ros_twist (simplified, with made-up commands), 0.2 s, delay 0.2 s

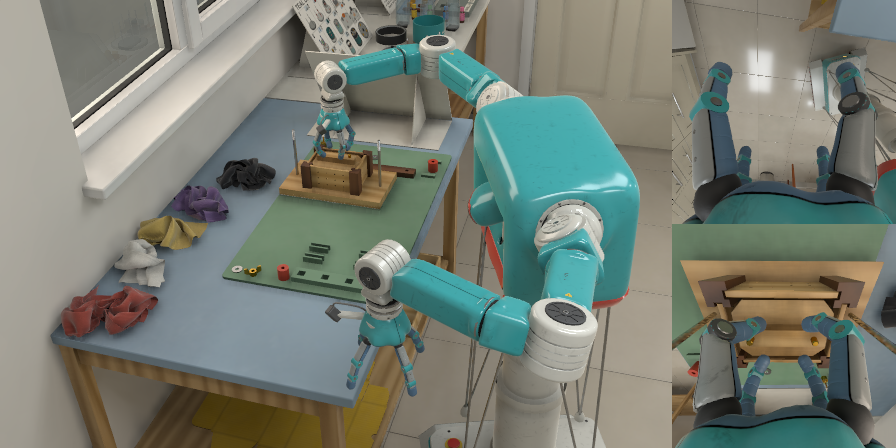R 436 -516 133, 0 0 -100, 39 -92 0, 55, tips 0 -34 123, 34 0 123, 0 34 123, -34 0 123. L 384 397 217, 0 0 -100, 51 -86 0, 126, tips 0 73 123, 73 0 123, 0 -73 123, -73 0 123. Base. Camera 460 1419 1224, -1 -82 -57, -100 5 -6

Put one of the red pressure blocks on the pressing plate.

right_twist: {linear: {x: 0.063, y: 0.162, z: 0.002}, angular: {x: 0.00, y: 0.00, z: 0.00}}
right_gripper: {position: 0.055}
right_thumb: {thumb_x: 0.000, thumb_y: 0.000, thumb_z: 0.000}
right_index: {index_x: 0.000, index_y: 0.000, index_z: 0.000}
right_middle: {middle_x: 0.000, middle_y: 0.000, middle_z: 0.000}
right_ring: {ring_x: 0.000, ring_y: 0.000, ring_z: 0.000}
left_twist: {linear: {x: 0.000, y: 0.000, z: 0.000}, angular: {x: 0.00, y: 0.00, z: 0.00}}
left_gripper: {position: 0.126}
left_thumb: {thumb_x: 0.000, thumb_y: 0.000, thumb_z: 0.000}
left_index: {index_x: 0.000, index_y: 0.000, index_z: 0.000}
left_middle: {middle_x: 0.000, middle_y: 0.000, middle_z: 0.000}
left_ring: {ring_x: 0.000, ring_y: 0.000, ring_z: 0.000}
cmd_vel: {linear: {x: 0.000, y: 0.000}, angular: {z: 0.00}}
